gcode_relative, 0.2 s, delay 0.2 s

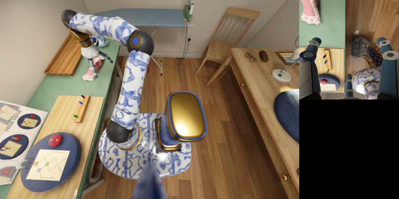R 245 -407 1043, 0 0 -100, -86 52 0, 142, tips 0 -82 146, 71 41 146, -71 41 146. Base. Head -92 63. Camera -62 88 1524, -1 -45 -89, -100 3 0

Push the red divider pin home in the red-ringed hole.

G91 G1 X-4.3 Y-5.1 Z-1.0 A-0.1 B-0.3 C0.9 S142.1
